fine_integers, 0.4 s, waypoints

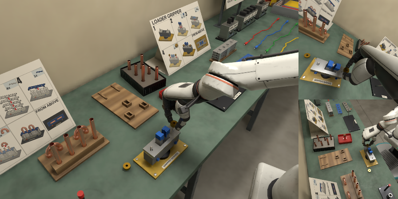R 496 -32 129, 0 -1 -100, 89 -45 0, 8, tips 22 45 176, 22 88 178, 10 62 90, -14 59 81, -31 59 73. Base. Camera 314 508 724, 35 -67 -66, -88 -47 1
49645,-3205,12939,26744,16396,-95,827,2181,4544,17625,2219,8756,17836,965,6245,9048,-1439,5918,8068,-3088,5898,7303,0,0,0

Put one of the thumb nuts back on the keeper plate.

49695,-3016,12811,26783,16457,-43,0,2275,5770,17264,2385,7527,17495,966,6414,8885,-1454,6038,7960,-3018,5867,7302,11,-13,0
